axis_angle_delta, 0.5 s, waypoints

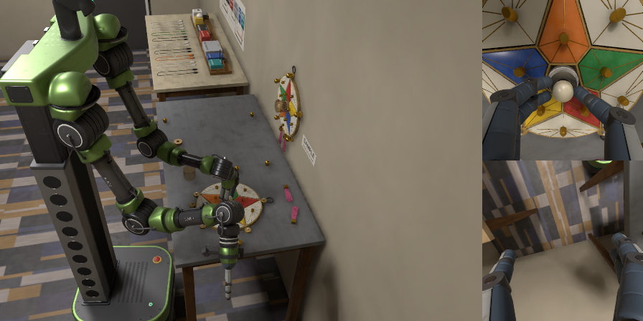R 520 -451 972, 0 0 -100, 0 100 0, 126, tips 0 -75 146, 12 74 147, -12 74 147. L 535 19 856, -1 0 -100, 51 86 0, 29, tips 0 23 146, 12 -22 147, -12 -22 147. Base. Camera 487 -1216 2110, 6 76 -64, 100 -4 4

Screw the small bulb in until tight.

right position: 0.0 0.0 0.0; thumb: 0.0 0.0 0.0; index: 0.0 0.0 0.0; middle: 0.0 0.0 0.0
left position: 0.0 -0.1 0.1; rotation: 0.01 -0.01 1.00 9.9; gripper: 2.9; thumb: 0.0 0.0 0.0; index: 0.0 0.0 0.0; middle: 0.0 0.0 0.0
base: 0.0 0.0 0.0
